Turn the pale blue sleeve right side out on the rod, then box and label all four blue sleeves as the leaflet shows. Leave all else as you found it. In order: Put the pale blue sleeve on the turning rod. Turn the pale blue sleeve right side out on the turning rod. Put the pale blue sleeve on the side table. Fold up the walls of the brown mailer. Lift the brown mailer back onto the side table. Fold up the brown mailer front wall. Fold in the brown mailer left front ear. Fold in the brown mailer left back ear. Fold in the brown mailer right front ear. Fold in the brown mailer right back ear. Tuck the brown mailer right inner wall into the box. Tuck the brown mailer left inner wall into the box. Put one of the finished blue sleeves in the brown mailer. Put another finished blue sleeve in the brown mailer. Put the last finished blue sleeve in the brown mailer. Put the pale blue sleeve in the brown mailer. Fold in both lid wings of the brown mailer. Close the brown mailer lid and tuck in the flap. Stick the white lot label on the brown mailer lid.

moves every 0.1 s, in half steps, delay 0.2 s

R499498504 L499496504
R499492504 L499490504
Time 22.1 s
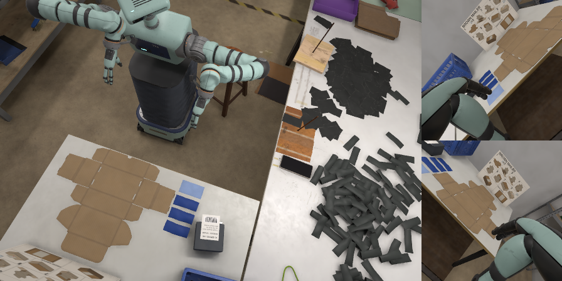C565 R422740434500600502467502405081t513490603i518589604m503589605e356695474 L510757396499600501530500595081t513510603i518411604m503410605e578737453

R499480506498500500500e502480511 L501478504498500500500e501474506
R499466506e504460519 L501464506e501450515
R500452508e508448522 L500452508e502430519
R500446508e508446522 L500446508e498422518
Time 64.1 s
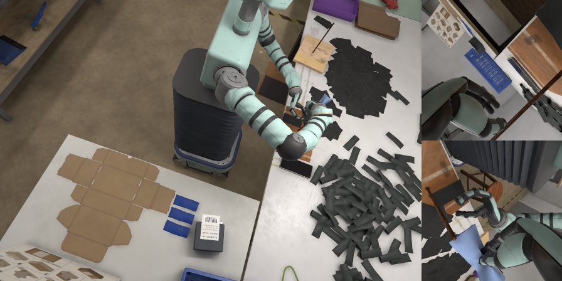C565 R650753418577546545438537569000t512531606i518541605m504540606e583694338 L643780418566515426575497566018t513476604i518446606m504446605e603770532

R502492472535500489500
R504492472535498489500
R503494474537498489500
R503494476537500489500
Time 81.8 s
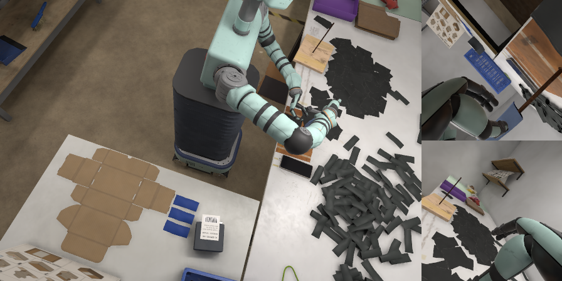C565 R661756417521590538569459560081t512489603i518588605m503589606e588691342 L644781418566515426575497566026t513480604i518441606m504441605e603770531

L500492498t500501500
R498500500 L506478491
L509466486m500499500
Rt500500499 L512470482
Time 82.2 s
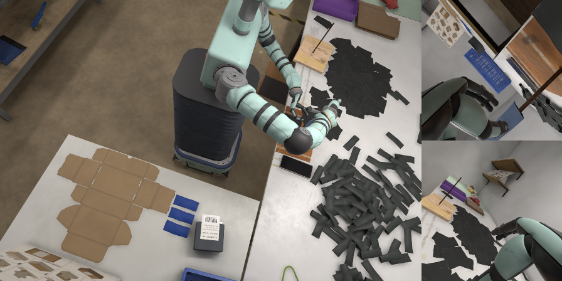C565 R661756417521590538569459560081t513490603i518588605m503589606e588691342 L645779417566515426575497566027t513481604i518441606m504441605e604769531

L514478481
R498500502500500500500 L514488483
Rt500501500 L512496484
Rt500502501 L512500484
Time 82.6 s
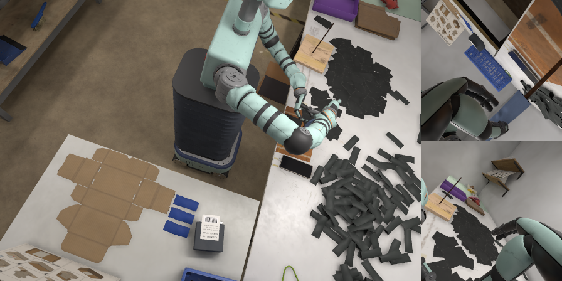C565 R661756417521590538569459560081t513490602i518588605m503589606e588691342 L648775413566515426575497566028t513481604i518441606m504440605e608768527

Rt501503501 L509500488
Rt501504501 L503500495
Rt501505501 L500498498
hold
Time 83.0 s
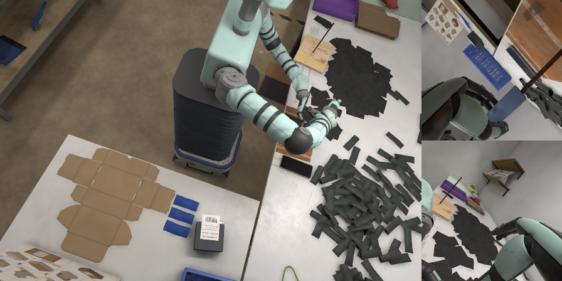C565 R661756417520590538569459560081t513491603i518588605m503589606e588691343 L650776410566515426575497566028t513481604i518441606m504440605e610768524

Rt500502500
hold
hold
Rt499496500
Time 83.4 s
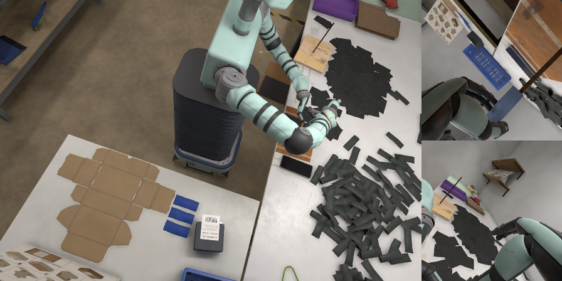C565 R661756417520590538569459560081t514495603i518588605m503589606e588691342 L650776410566515426575497566028t513481604i518441606m504440605e610768524

Rt499495500
Rt499495500
Rt499494499 Lt500496500i500505500m500504500
R498498500t500494498 Lt500495500i500506500m500505500
Rt500493498 Lt500495500i500506500m500505500
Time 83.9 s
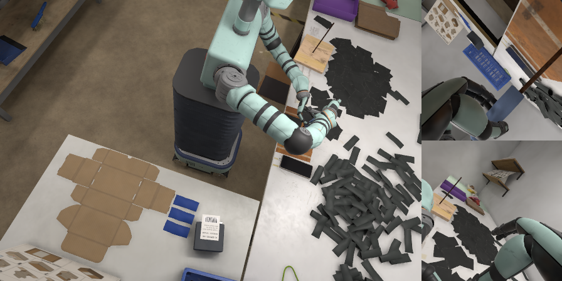C565 R661756417521590538569459560081t513494604i518588605m503589606e588692342 L650776410566515426575497566028t513481604i518441606m504440605e610768524

Rt500493498 Lt500496500i500506500m500505500
Rt500493497 Lt500496500i500506500m500505500
Rt500494498 Lt500496500i500507500m500505500
Lt500495500i500507500m500505500
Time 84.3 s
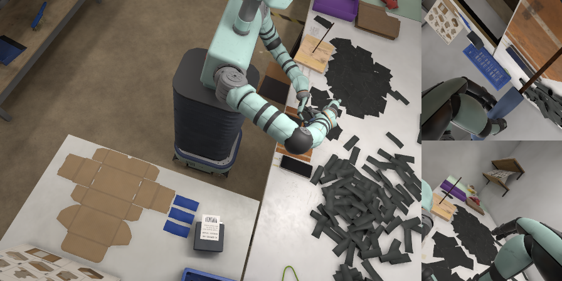C565 R661756417521590538569459560081t513489603i518588605m503589606e588691343 L650776410566515426575497566015t513475605i518449606m504447605e610768524

Rt500498499 Lt500495500i500507499m500505500
Rt500499500 Lt500494500i500508498m500505500
Rt500501500 Lt500493500i500507498m500506500
Lt500494499m500506500
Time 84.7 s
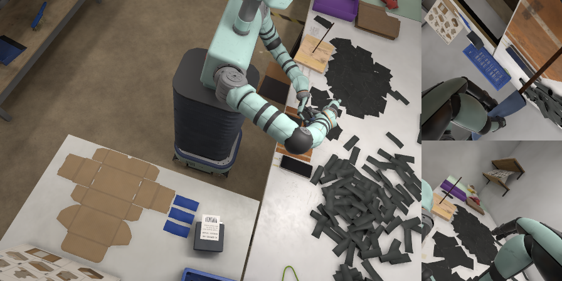C565 R661756417521590538569459560081t513486602i518588605m503589606e588691343 L650776410566515426575497566006t512473605i518455606m504453606e610768524

Rt500501500 Lt500496498i499503499m500506499
Rt500501501 Lt501491498i499505499m500502499
Rt500501501 Lt501490498
Rt499502501 L497492503
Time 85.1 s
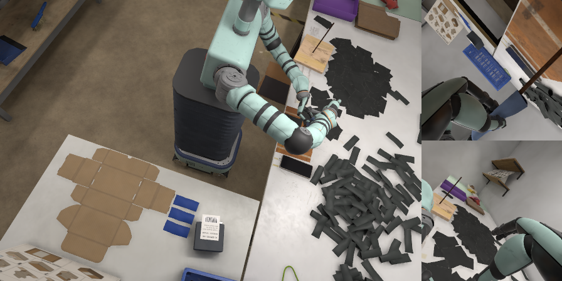C565 R661756417520590538569459560081t513487602i518588605m503589606e588691343 L650776410566515426575497566004t512473606i518457606m503457606e610768524

L498484502
L498478500
Rt500503501 L496474499
L496472501
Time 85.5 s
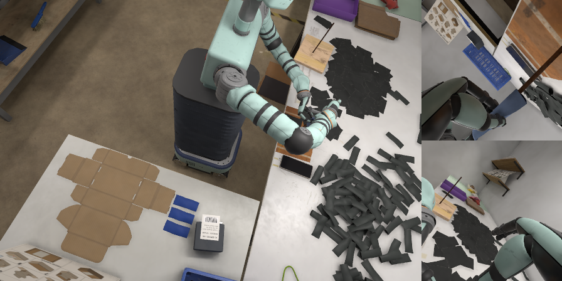C565 R661756417520590538569459560081t513487602i518588605m503589606e588691343 L651774409566515426575497566003t513471606i519456606m503456606e611767524

Rt500504501 L498472502
L498472502
L496472501
L496474501
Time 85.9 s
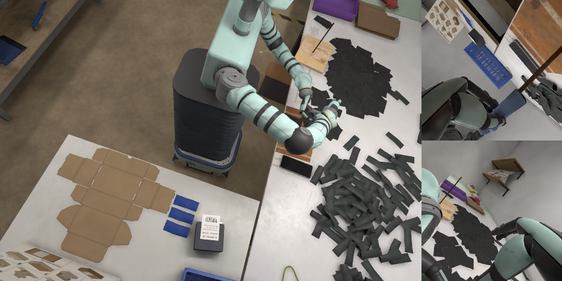C565 R661756417520590538569459560081t512490603i518588605m503589606e588691343 L651769409566515426575497566003t513471606i519456606m503456606e612766524

L496474501
Rt502500501 L496476501
hold
L495490503
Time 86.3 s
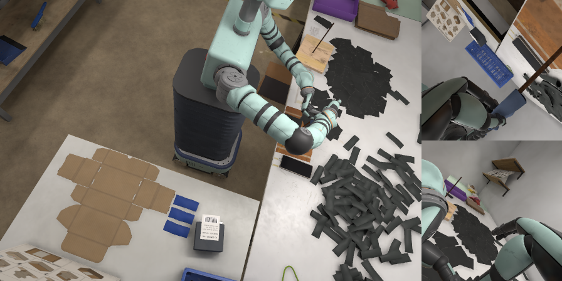C565 R661756417520590538569459560081t511492604i518588605m503589606e588691343 L652765408566515426575497566003t514471606i519456606m503456606e613765523

Rt503497499
hold
Rt503496499 L495490503
L496484501t499494498i499502499m500500499
Rt503496499 L498478502t499497498i499498499m500497499
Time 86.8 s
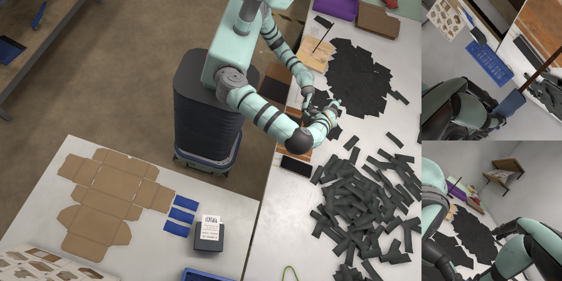C565 R661756417520590538569459560081t512493604i518588605m503589606e588691343 L652765408566515426575497566003t514471606i519455606m503456606e613765523

Rt503495498 L498476502t498499499i499495500m500495499
Rt502495498 L498476500t496498499i499497499m500497499
L500476498t493500499i500496499m500495499
L500480498t491500499i500496499
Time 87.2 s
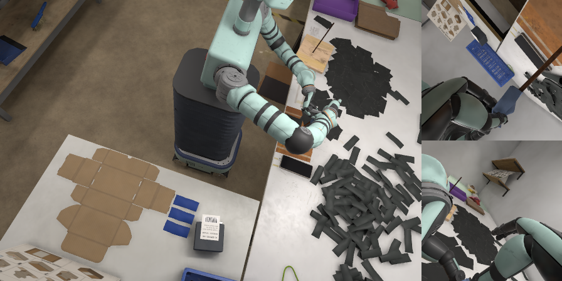C565 R661756417520590538569459560081t514492604i518588605m503589606e588691343 L652762409566515426575497566007t518472605i518453606m503453606e614765523

Lt488500498
Rt501498499 L498492500t489498498
Lt495496498i500498499m500499499
Rt500501500 Lt501495499i500501500m500501500
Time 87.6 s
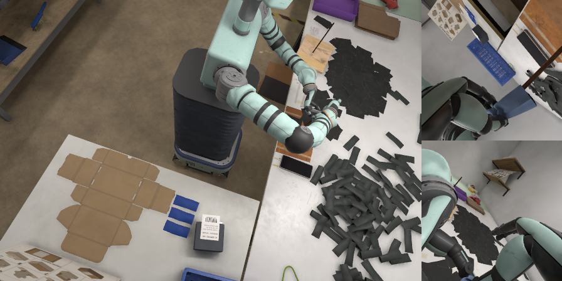C565 R661756417520590538569460560081t515488602i518588605m503589606e588690343 L652760408566515426575497566016t512475605i518447605m503446605e615764522

Rt500502500 Lt503496500
Rt499503501 Lt503497500
Rt500504501
Rt501504501
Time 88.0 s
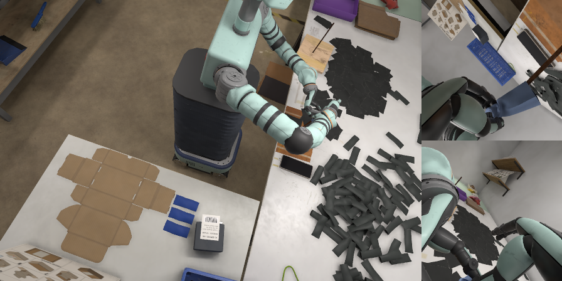C565 R661756417520590538569459560081t517487601i518588605m503589606e588691343 L652759408566515426575497566014t511473604i518447605m503445606e615764522

Rt501504501
Rt500505501 Lt501500500i500499500m500500499
Lt501503500i500497500m500499499
Rt499505501 Lt501504500m500498500
Lt501503500
Rt498503501
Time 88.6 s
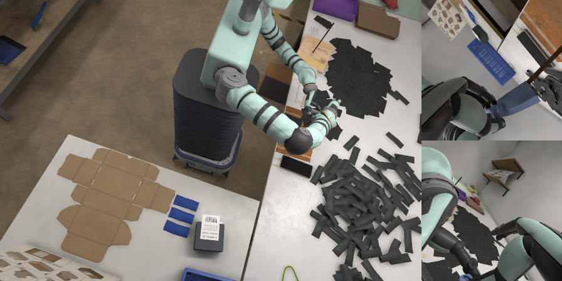C565 R661756417521590538569459560081t518490602i518588605m503589606e588692342 L652759408566515426575497566018t512476605i518446605m503445605e615764522

Rt496502501 Lt501505499i500495500m500496500
Rt498502501 Lt501506499i500494500m500495500
Rt501501500 Lt501506499
Rt501501500 Lt500502500
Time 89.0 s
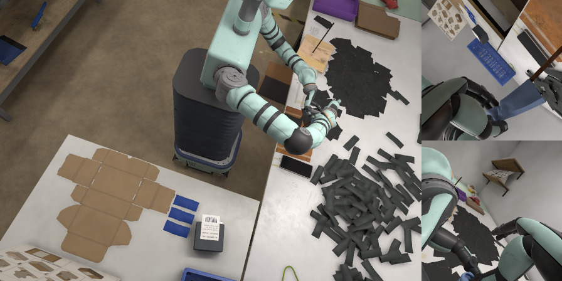C565 R661756417521590538569459560081t516493603i518588605m503589606e588692342 L652759408566515426575497566028t513482604i518441605m503441605e615764522

Rt501500500 L494496507t500499501
Rt497497501 L484498519
Rt497496501 L476500528
Rt497495500 L473504529
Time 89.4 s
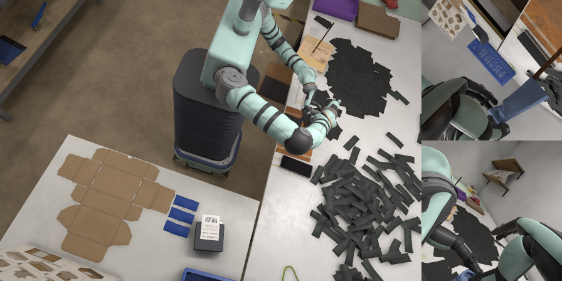C565 R661756417521590538569459560081t517493604i518588605m503589606e588692342 L651759410566515426575497566032t513483605i518439605m503439605e614765524

Rt499495499 L476510526
Rt497495498 L482520519e489500524
Rt496495498 L487532514
L494538509
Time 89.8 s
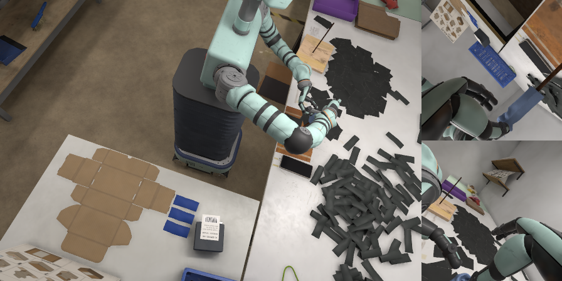C565 R661756417521590538569459560081t515491604i518588605m503589606e588691343 L646762416566515426575497566031t513482605i518439605m503439605e609766530

Rt496496498 L497542505
L495544503
Rt497499499 L493534503
L495514503
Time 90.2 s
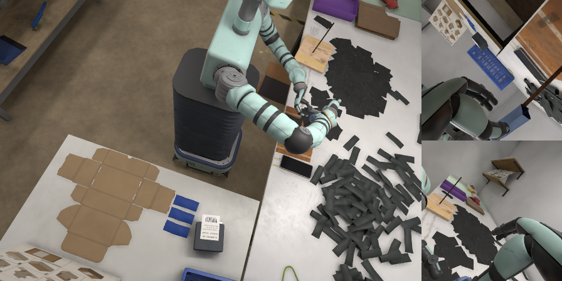C565 R661756417520590538569459560081t512487602i518588605m503589606e588691343 L645772417566515426575497566031t513482605i518439605m503439605e607767532

Rt499501501
Rt500502501
Rt501503501
Rt502503501
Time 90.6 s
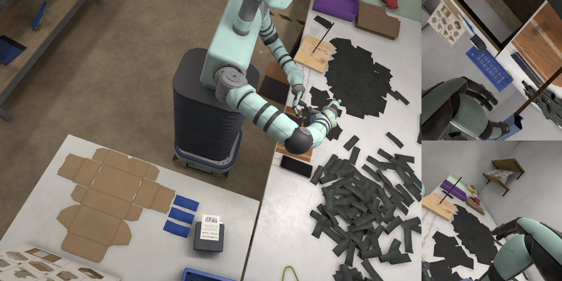C565 R661756417521590538569459560081t510487602i518588605m503589606e588691343 L645774417566515426575497566031t513482605i518439605m503439605e607767532

Rt503503501
Rt503503501 L498496500
Rt504503501
Rt504503501
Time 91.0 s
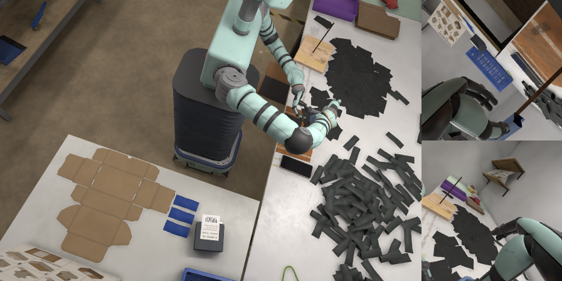C565 R661756417521590538569459560081t511490603i518588605m503589606e588691343 L645774417566515426575497566031t513482605i518439605m503439605e607767532

hold
Rt504502500
Rt504503500
Rt504502500
hold
Rt501501501
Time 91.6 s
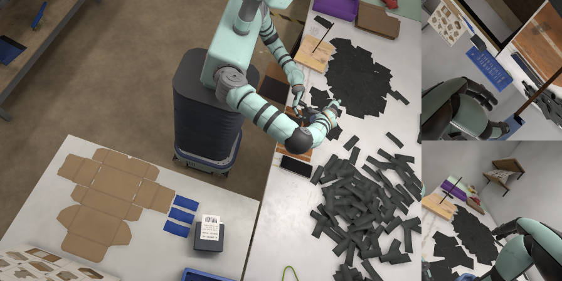C565 R661756417520590538569459560081t514494603i518588605m503589606e588691343 L645774417566515426575497566031t513482605i518439605m503439605e607767532

hold
Rt499501500
Rt498497500
Rt497495500
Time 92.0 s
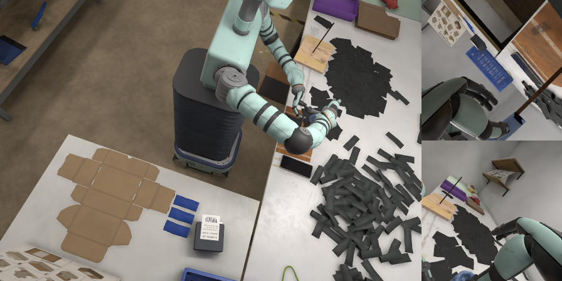C565 R661756417521590538569459560081t516495604i518588605m503589606e588692342 L645774417566515426575497566031t513482605i518439605m503439605e607767532

Rt498495499 Lt499501500m500499500
Rt498494498 L504496491t499502500i500498500m500498500
Rt498494498 L515494479
Rt498494498 L520494476
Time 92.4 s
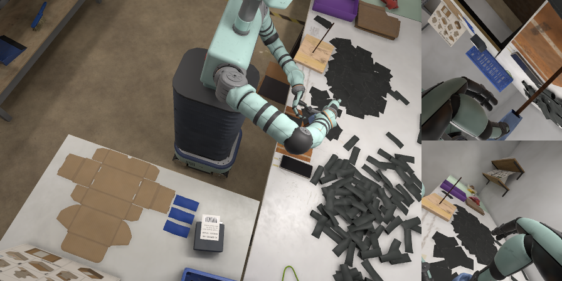C565 R661756417521590538569459560081t514493604i518588605m503589606e588692342 L645774417566515426575497566032t513483605i518439605m503438605e607767532

L517496479
Rt498495498 L514500481
L514502483
Rt500497499 L509500488
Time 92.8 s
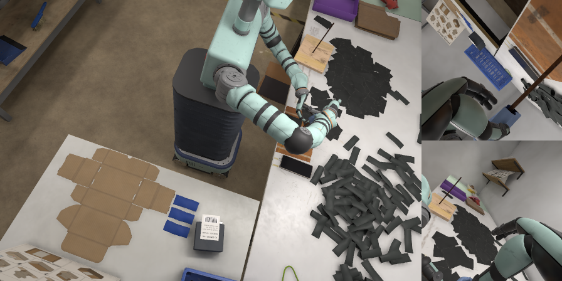C565 R661756417521590538569459560081t511489603i518588605m503589606e588691343 L649774411566515426575497566035t512484605i518437605m503437605e610766526

Rt501499500 L503496497
Rt502500501
Rt503502501
hold
